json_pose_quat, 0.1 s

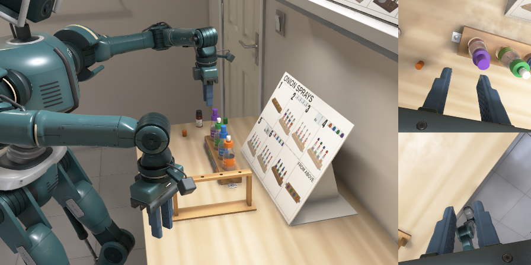R 564 -362 1017, 0 0 -100, -26 -97 0, 24. L 461 298 1023, 0 0 -100, 50 -87 0, 34. Base. Camera 878 -1020 1575, -29 85 -44, 95 31 -4
{"right": {"position": [0.564, -0.362, 1.017], "rotation": [0.000, 0.991, -0.131, 0.000], "gripper": 0.024}, "left": {"position": [0.461, 0.298, 1.023], "rotation": [0.000, 0.966, 0.258, 0.002], "gripper": 0.034}, "base": [0.000, 0.000, 0.000]}

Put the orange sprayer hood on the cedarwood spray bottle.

{"right": {"position": [0.564, -0.361, 1.018], "rotation": [0.000, 0.991, -0.131, 0.001]}, "left": {"position": [0.417, 0.320, 1.011], "rotation": [0.000, 0.966, 0.258, 0.000]}}
